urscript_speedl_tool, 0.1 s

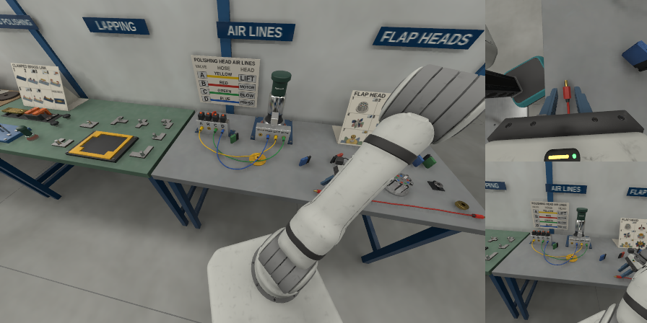R 367 615 400, -47 88 10, 19 -1 98, 32. Base. Head -15 48. Camera 665, 0 74 67, 100 0 0

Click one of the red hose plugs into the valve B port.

speedl(in_tool([-0.031, 0.000, 0.056, 0.00, 0.00, 0.00]), a=5)
rq_move(180)
set_base([0.000, 0.000, 0.00])
set_head([0.00, 0.00])
